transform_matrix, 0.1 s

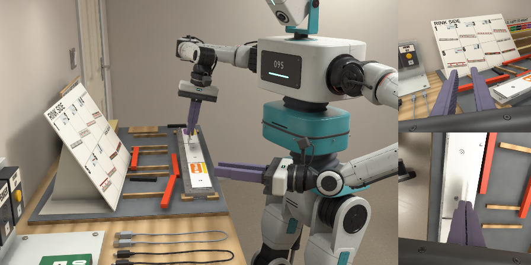R 344 -225 98, 19 -8 -98, 91 -36 20, 0. L 465 213 130, 70 -72 0, -72 -70 0, 24. Base. Camera 972 1128 531, -42 -86 -28, -90 44 -1
right matrix: 0.370 0.910 0.186 0.344 0.929 -0.362 -0.075 -0.225 -0.001 0.201 -0.980 0.098; gripper: 0.000
left matrix: -0.001 -0.716 0.698 0.465 0.004 -0.698 -0.716 0.213 1.000 0.002 0.003 0.130; gripper: 0.024
base: 0.000 0.000 0.000

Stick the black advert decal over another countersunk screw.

right matrix: 0.368 0.911 0.187 0.343 0.930 -0.361 -0.075 -0.225 0.000 0.201 -0.980 0.092
left matrix: 0.002 -0.716 0.698 0.465 0.003 -0.698 -0.716 0.213 1.000 0.003 0.001 0.130
base: 0.000 0.000 -0.001
